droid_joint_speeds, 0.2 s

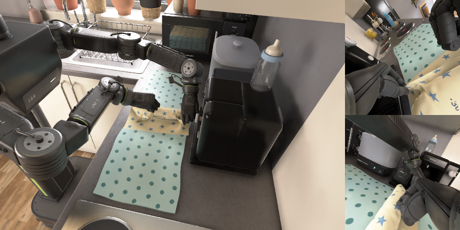R joints 82 21 -95 112 20 -70 107, 527 82 70, 31 38 -87, 94 5 35, 0, tips 18 36 68, 15 37 103, 5 37 63, -9 33 56, -19 32 50. L joints 86 11 -86 36 117 -70 -64, 657 49 47, 0 0 -100, -13 99 0, 0, tips 12 -33 106, 14 -43 105, 5 -38 52, -9 -36 47, -18 -35 43. Torso joints 707. Camera 709 -511 615, -13 71 -69, 98 21 3

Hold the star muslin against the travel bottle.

[0.06, -0.04, -0.07, -0.04, 0.01, 0.02, 0.06, 1.00, 0.000, 0.000, 0.000, 0.000, 0.000, 0.000, 0.000, 0.000, 0.000, 0.000, 0.000, 0.000, 0.000, 0.000, 0.000, 0.01, 0.02, 0.00, 0.02, 0.00, -0.01, 0.01, 1.00, 0.000, 0.000, 0.000, 0.000, 0.000, 0.000, 0.000, 0.000, 0.000, 0.000, 0.000, 0.000, 0.000, 0.000, 0.000, -0.009]
